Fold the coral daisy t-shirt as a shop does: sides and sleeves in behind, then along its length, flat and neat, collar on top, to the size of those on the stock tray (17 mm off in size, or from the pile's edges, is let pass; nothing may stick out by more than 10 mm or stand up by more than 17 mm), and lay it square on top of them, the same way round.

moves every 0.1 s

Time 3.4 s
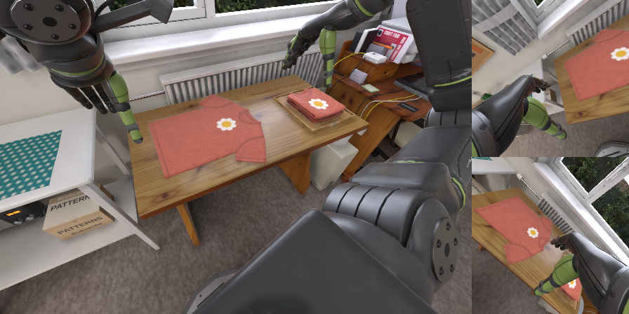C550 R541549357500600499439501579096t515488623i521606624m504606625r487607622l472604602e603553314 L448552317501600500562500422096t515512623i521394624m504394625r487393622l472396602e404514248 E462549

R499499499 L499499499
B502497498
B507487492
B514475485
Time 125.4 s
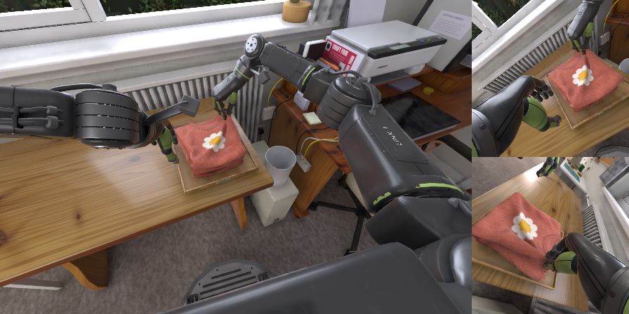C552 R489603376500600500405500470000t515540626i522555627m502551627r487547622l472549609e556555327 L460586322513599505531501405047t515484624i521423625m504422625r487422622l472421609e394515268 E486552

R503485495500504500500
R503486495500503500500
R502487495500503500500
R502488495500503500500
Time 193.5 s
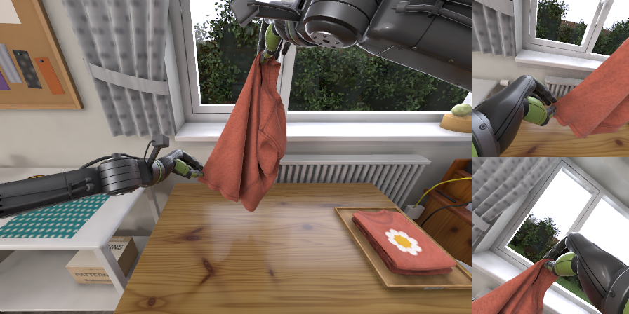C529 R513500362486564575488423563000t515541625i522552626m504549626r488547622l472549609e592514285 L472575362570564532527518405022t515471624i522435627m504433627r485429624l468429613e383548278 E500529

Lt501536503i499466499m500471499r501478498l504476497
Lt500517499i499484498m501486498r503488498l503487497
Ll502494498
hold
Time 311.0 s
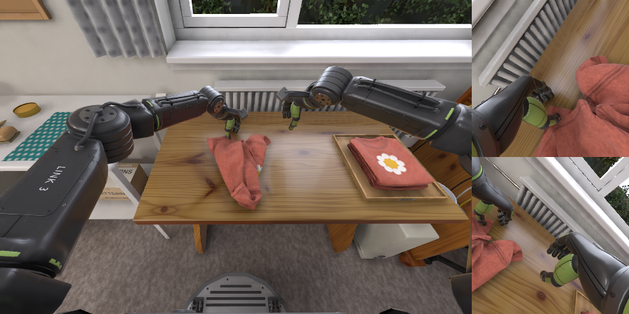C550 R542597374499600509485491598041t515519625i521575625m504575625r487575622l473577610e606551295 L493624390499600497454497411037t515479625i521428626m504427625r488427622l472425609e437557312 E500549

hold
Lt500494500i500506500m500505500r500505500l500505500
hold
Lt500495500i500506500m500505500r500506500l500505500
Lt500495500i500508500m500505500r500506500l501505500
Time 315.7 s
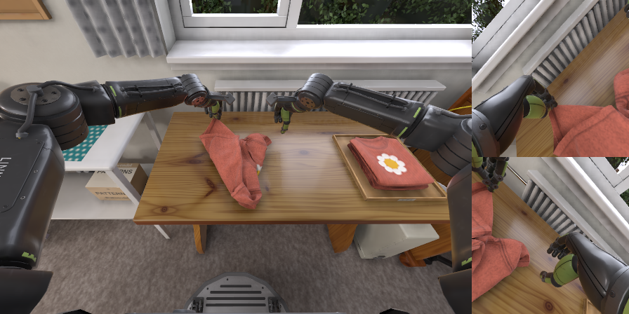C550 R537606379500600503482497598042t515518625i521575625m504575625r487576622l473577610e599554300 L478607395504599515476515404000t512450622i521454624m504447626r487453621l472451609e422545308 E500549

R497505502499500500500 L478491503504494499500
R497504502499500500500 L480491503504494499500
R497503502 L483492501503495499500
R497502501 L486493501502497500500
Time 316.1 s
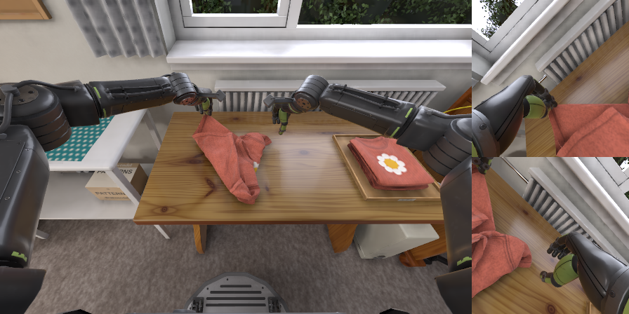C550 R536608380500600502482498598042t515518625i521575625m504575625r487576622l473577610e597555301 L470604396504598520483520404000t512450622i521454624m504447626r487453621l472451609e416544306 E500549

R499500500500500500500 L492496500501498500500
L497498499500499500500
hold
L500499499
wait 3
R499498498
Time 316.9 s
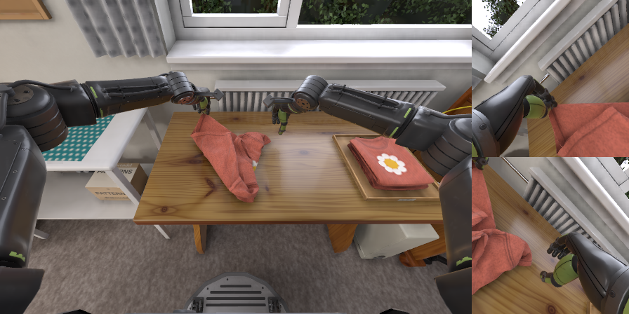C550 R536608380500600502482498598042t515518625i521575625m504575625r487576622l473577610e597555301 L469603396503598520484521403000t512450622i521454624m504447626r487453621l472451609e415544306 E500549

hold
R500499499
hold
hold
R497501499500497500500
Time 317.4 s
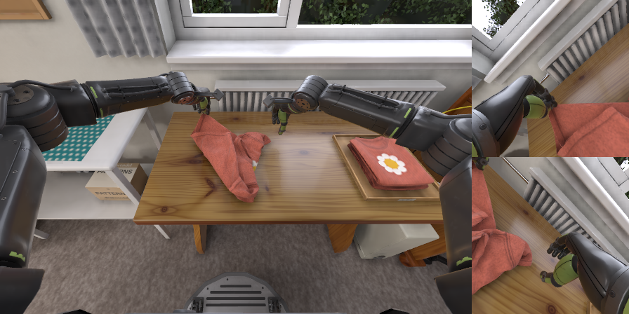C550 R535608380500600502481498598042t515518625i521575625m504575625r487576622l473577610e597555301 L469604396503598520484521403000t512450622i521454624m504447626r487453621l472451609e415544306 E500549

R495504498501495500500
R493507497501492501500
R492510497502490501500
R491511498502488500500
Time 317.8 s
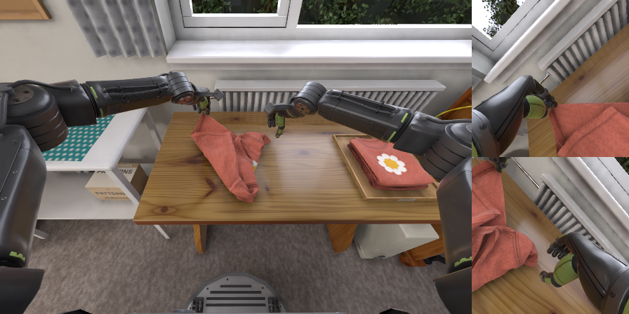C550 R532612379498600504468496595042t515518625i521575625m504575625r487576622l473577610e597558301 L469604396503598520484521403000t512450622i521454624m504447626r487453621l472451609e415544306 E500549

R491512498502486500500
R492513498503486501500e500507499
R494513498503486501500e501507498
R497513498502489501500e499507500
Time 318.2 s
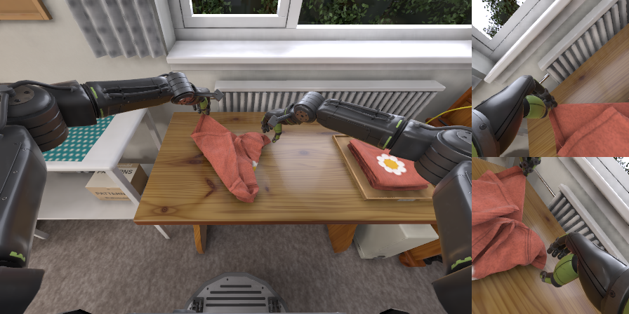C550 R529619379496600507449492586042t515518625i521575625m504575625r487576622l473577610e597561300 L469604396503598520484521403000t512450622i521454624m504447626r487453621l472451609e415544306 E500549

R498513499501493501500
R498511499501495500500
R498510499500496500500
R499506499500497500500
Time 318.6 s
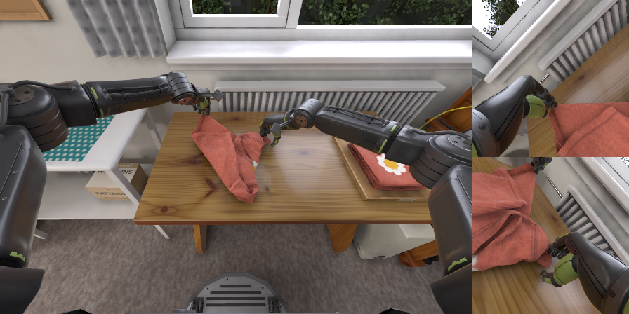C550 R528624379495600507443492582042t515518625i521575625m504575625r487576622l473577610e597564300 L469604396503598520484521403000t512450622i521454624m504447626r487453621l472451609e415544306 E500549

R500504499
R500502499500499500500
hold
hold
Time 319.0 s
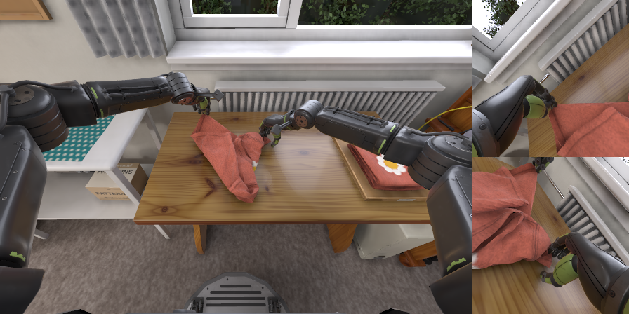C550 R528624379495600507442491581042t515518625i521575625m504575625r487576622l473577610e596564301 L469604396503598520484521403000t512450622i521454624m504447626r487453621l472451609e415544306 E500549

Rt500506500i500495500m500495500r500495500l500497500
hold
Ri500495500m500495500r500495500l500497500
Rt500506500i500495500m500495500r500495500l500496500
